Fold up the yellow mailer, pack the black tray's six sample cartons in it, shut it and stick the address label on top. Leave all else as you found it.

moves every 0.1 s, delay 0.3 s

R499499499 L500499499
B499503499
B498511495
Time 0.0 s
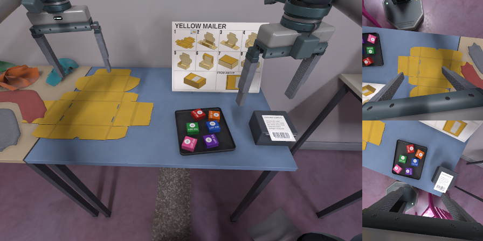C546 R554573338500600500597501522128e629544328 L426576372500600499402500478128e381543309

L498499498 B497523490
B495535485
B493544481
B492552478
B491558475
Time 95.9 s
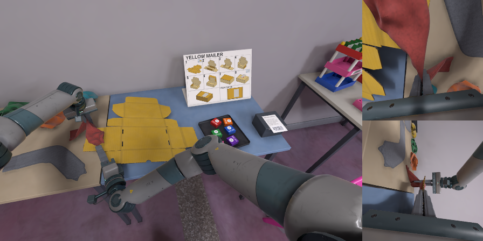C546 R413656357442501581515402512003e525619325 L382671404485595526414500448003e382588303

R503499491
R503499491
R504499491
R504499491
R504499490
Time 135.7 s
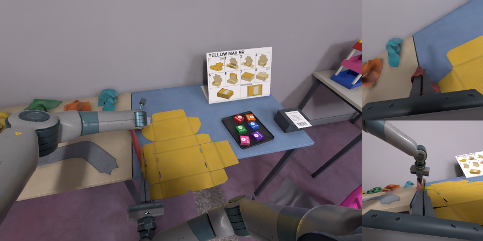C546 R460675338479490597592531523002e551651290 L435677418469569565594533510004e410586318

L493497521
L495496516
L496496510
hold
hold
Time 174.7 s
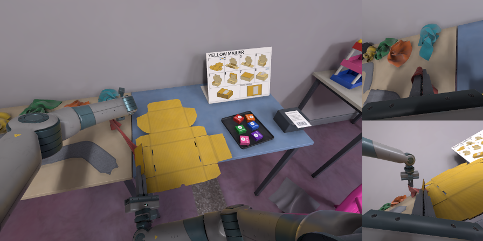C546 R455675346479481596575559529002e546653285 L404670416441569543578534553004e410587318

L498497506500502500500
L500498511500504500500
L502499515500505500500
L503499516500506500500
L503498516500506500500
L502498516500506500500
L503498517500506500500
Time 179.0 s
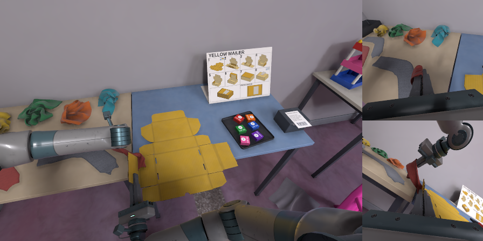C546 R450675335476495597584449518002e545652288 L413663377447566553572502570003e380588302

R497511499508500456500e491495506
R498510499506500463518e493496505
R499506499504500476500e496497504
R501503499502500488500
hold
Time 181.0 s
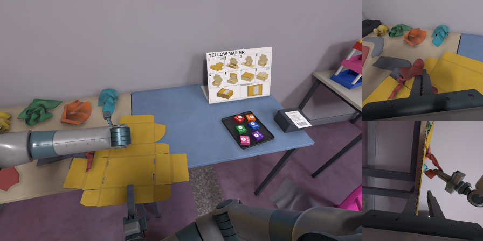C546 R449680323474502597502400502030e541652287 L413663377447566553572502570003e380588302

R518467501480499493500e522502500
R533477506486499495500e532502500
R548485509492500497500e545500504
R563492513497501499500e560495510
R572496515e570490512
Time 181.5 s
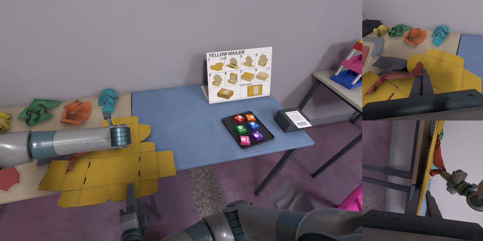C546 R453669320475531592492405530022e550653287 L413663377447566553572502570003e380588302

R578498518e577484512
R579498519e580478511
R579498518501502500500e581472508
R579498517e580467504
R578498516e579461501
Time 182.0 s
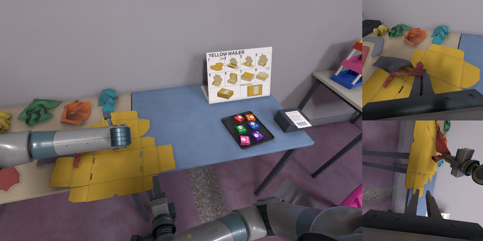C546 R483665327476539589489408537022e584648292 L413663377447566553572502570003e380588302

R578498515e578455499
R579498515e577448496
R581499515500501500500e574441493
R581500515e568437489
R577502514501501500500e559438486
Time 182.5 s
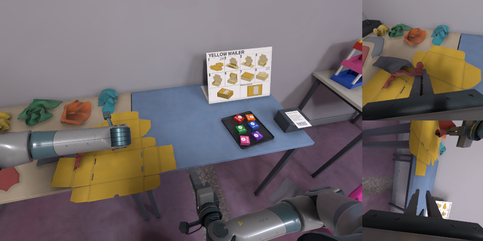C546 R518664335477538590490408537022e619630292 L413663377447566553572503570003e380588302

R565507512504501501500e543452485 L500499499
R550514511508501501500e525473486
R532527508515501503500e502505488
R518537505522501505500
R507539502524500505500
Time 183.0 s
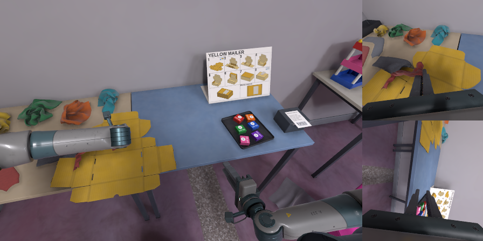C546 R551666342478536591492407535022e643607286 L413663377447566553572503570003e379588302

R502533503521500505500
R498521510514500503500
R496510518508500501500
R494503525503501500500
R493501528
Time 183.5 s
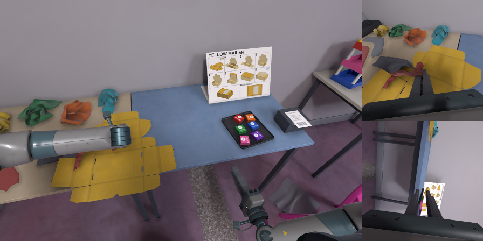C546 R558680345477507597498400507022e636619282 L413663377447566552572503570003e380588302

R492500526e492501515
R494499523499500500478
R496499514
hold
hold
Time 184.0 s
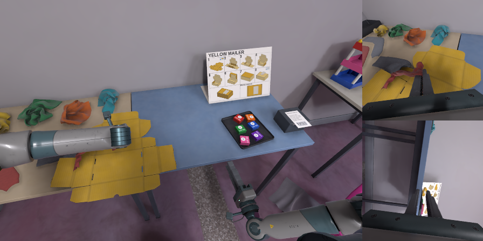C546 R555683356477500597499400500021e630623287 L413663377447566552572503570003e380588302

hold
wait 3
R499498499
hold
R499498499
hold
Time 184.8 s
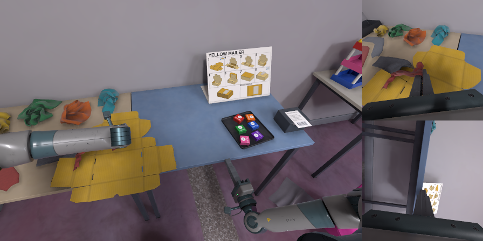C546 R555683359477501597499400501000e630623288 L413662377447566552572503570003e380588302

hold
R492499495501500500534
R483500490
R469500483500500500500
R457499479
R444499479e466529500
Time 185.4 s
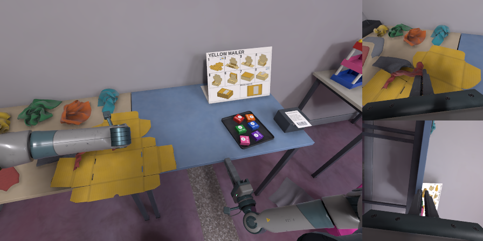C546 R553683358477500597500400500028e630623287 L413662377447566552572503570003e380588302

R433499482500501500500e455534502
R425499484e445537502
R421499484500502500500e439537499
R421499483e436535497
R423499483500501500500e435531495
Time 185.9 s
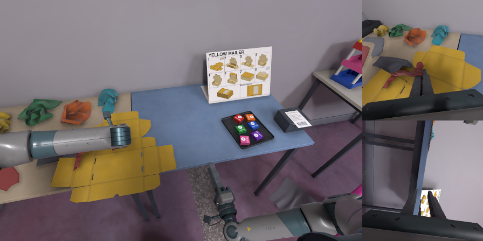C546 R531683350478501598500400501034e618634286 L413662377447566552572503570003e380588302

R426499484500501500500e435527494
R429498485e436522494
R441499487e445516494
R453499490e456511495
R464500492500500500500e465507496
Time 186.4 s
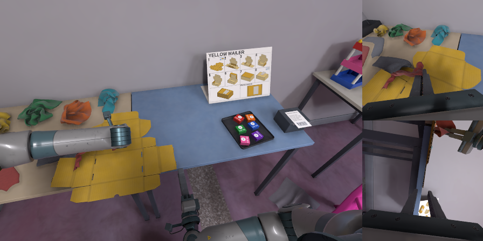C546 R494683343481500598500400500034e585651284 L413663377447566552572503570003e380588302

R468500493
R473500494
R477499495499500500466
R486499497
hold
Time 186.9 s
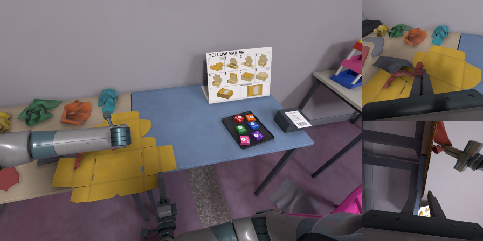C546 R477683339481500598500400500034e570654282 L413663377447566552572502570003e380588302

hold
R500499499
hold
hold
R502499499 L496503509499515508500
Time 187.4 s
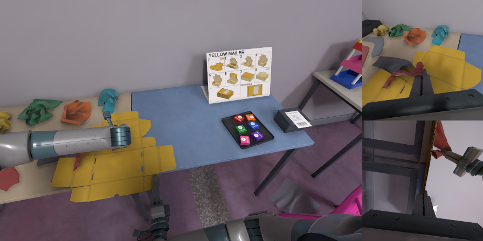C546 R472683339481501598499400501002e565655280 L413663377447566553572502570003e380588302

R503498499500499500500 L491508519498530516500
R505498499 L487511527497540521500e483481494
R505498499501499500500 L487511528497543522500
R511499498501499500500 L488510527497544522500
R517499497 L490510525497542521500
R521500497500499500500 L495509525499528510500
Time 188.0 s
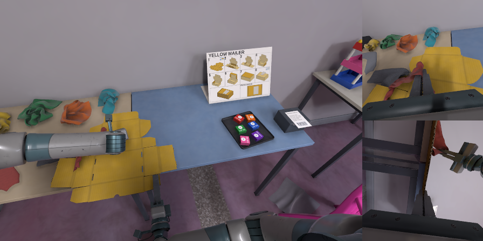C546 R473683338480501598499400501002e566655281 L410666384456559568589519541003e376583300

R522499497 L501508526501512498500
R523499497e520496504 L504506528503500489500
R524499498 L505505527503496486500
R529499500 L504503522502495491500
R535499503 L503499516500495497500
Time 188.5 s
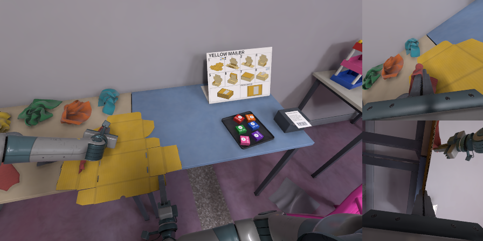C546 R481683338479501598499400501002e575654281 L407671396479554581594535501003e372581298

R539498505 L502498511498495501500
R540498506 L501497510497495502500
R540498506e535486507 L500498510497495503500
R540499507 L500498510497495503500
R539499507 L500498510497496503500
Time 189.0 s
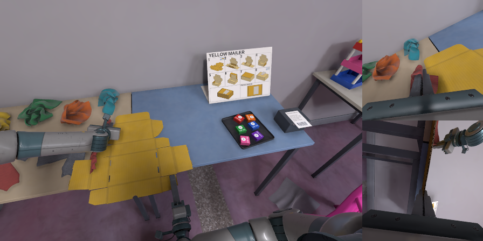C546 R495683339479501598499400501002e589651282 L407672405477555580596526509003e377582302

R539499506 L500497509497495502500
R538498506 L498496503498490499500
R538498508e531483506 L495493497500485497500
R538499511 L494492493501482495500
R538499512501499500500 L492492492502481494500
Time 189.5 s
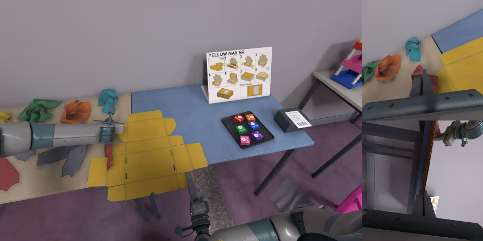C546 R510683342479501598499400501002e600646283 L407672409470558576594530514003e383581306

R538499511 L492492492502481494500
R537499510 L493492492502481494500e511502506
R537500510 L493492492502481494500e512500507
R535500511 L492492491501481494500
R528499509 L492493491501480494500
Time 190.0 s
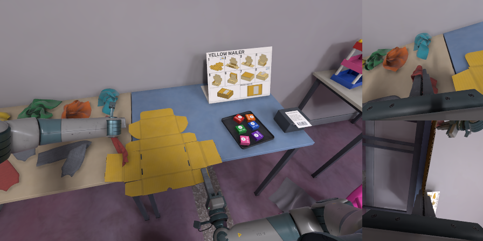C546 R529682347479500598499400500002e616636285 L404668407455560566589522540003e387582308

R519499507 L493493492501482495500
R511499503 L495495494501487497500
hold
hold
hold
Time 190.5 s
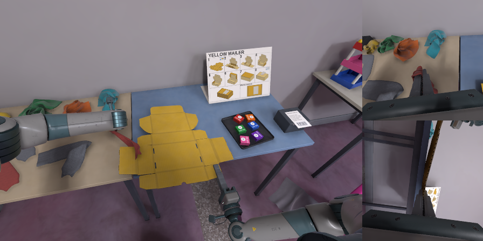C546 R541683352479500598500400500002e622631285 L401666403443563553575514564003e391583311

L498499500
hold
hold
hold
hold
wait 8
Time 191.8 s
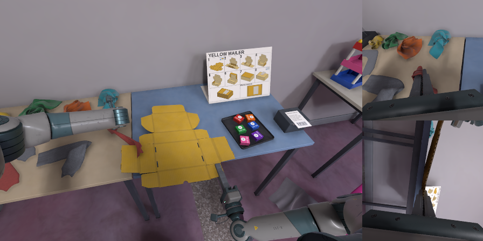C546 R542682352479500598500400500002e623631285 L401666403442564551573513567003e391583311

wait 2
R499493499 L494495495501498500500
R498487502e504493507 L489492488503495501500
R496485509e503493511 L482487477505490503500
R495487516501499500500e499495513 L477484467506485504500
R494492523502499500500e495498513 L474484460509482502500
R494497526e491500513 L474487456512480500500
R495503521502500500500 L476493453516480495500
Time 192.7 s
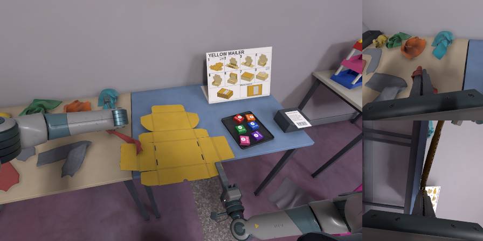C546 R541679354479501598499400501002e624629287 L398664399438562549569512572003e389582310

R497507512 L480498454518482492500
R499508505 L485500463516486492500
R501507501 L488501473511490494500
R502506500 L486499486506495497500
R503506500 L481498495
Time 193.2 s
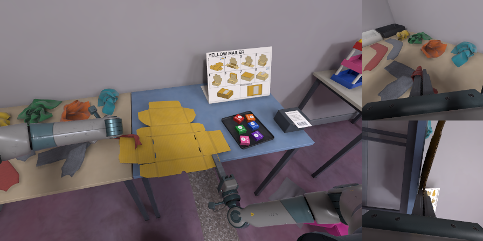C546 R539679363476498597500400498002e621629291 L389659379428556541544491589003e377586300

R504507501 L478497501
R505508501 L476497503
R506508502 L475497503
L474496502
L473496503
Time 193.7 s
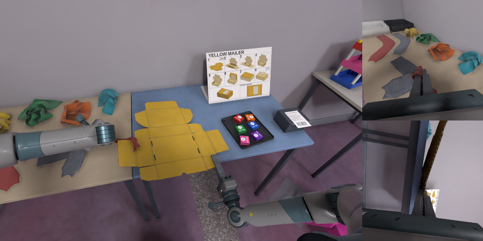C546 R538681364474496597500400496002e620629292 L383659375427556541537482591003e372586297

L473496503
L477497502
L482497501
hold
hold
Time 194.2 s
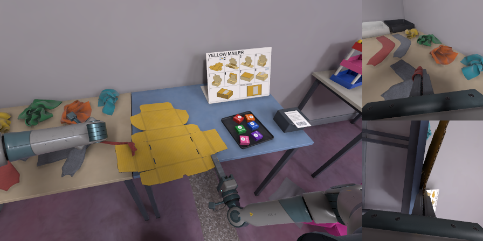C546 R538680364474496597501400496002e620629293 L376658377428556540537482591003e369585295

hold
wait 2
R507508502 L485498505e498495500
L485499510e500495502
R508509502 L484499515
L484499515
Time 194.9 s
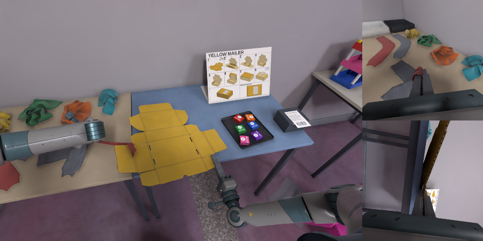C546 R538681364475496597501400496002e620630292 L375658377428556540537482591003e369584295

R509510502 L481498512
R509511502 L478497507
L475496504
L474496503
L472496503
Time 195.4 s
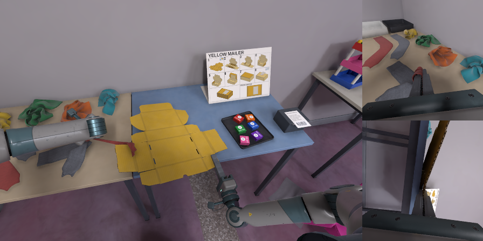C546 R538681364476496597501400496002e620630292 L374659382428557540536482591003e371584297

R509511502498503499500 L471496503
L469496503
L468496503
L466496503
L465495503
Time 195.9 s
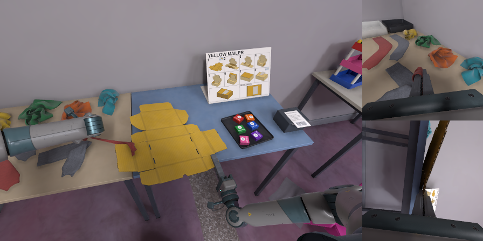C546 R538681364476496597501400496002e619630292 L371658383428557540536481591004e370583297

L467495502
hold
L471496501
hold
hold
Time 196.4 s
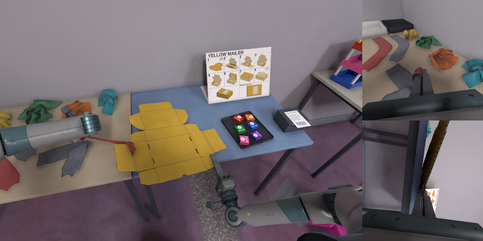C546 R537680365476496597502400496002e618631293 L368658384428557540536481591004e369583296

hold
R513512500
R513513500
R513514500 L470496501
R513515500 L469496500
L467496500
R514516500 L467496500
L466496500
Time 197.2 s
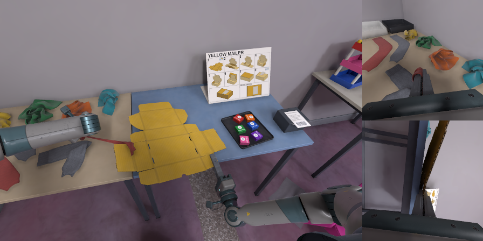C546 R537681365476495597502400495002e618631293 L368658384428557540536481591004e369583296

L465496500
L464495500
L463495499
R514516500 L463495499
L462495500
